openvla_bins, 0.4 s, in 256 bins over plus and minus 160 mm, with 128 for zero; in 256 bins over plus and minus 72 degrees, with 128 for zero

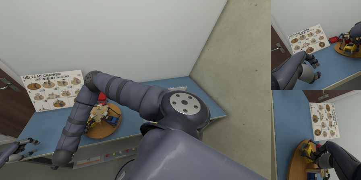R -304 240 573, 31 18 93, -74 -58 36, 0, tips 11 45 123, 23 50 124, 6 54 126, -10 42 59, -22 41 53. L -544 310 488, 27 34 90, 19 90 -40, 16, tips 15 -31 124, 24 -62 125, 6 -63 125, -10 -40 66, -21 -39 59. Base. Head -55 46. Camera 667, 0 -70 -71

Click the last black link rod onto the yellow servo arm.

127 124 123 128 128 128 1 127 127 129 128 128 128 128 128 128 128 128 128 128 128 128 128 128 128 128 128 128 44 128 128 128 128 128 128 128 128 128 128 128 128 128 128 128 128 128 128 128 128
